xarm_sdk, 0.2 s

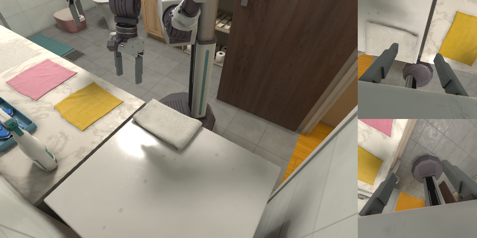R 517 47 1077, 0 0 -100, 0 -100 0, 104. L 307 515 1066, 13 23 -96, 70 -71 -7, 80. Camera 245 1117 1540, -12 -62 -77, -98 18 0
right.set_servo_cartesian([517.3, 47.5, 1077.2, 179.8, 0.1, 0.0])
right.set_gripper_position(850)
left.set_servo_cartesian([306.8, 515.3, 1066.3, -175.7, -15.0, 43.7])
left.set_gripper_position(657)

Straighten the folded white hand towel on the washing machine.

finish()
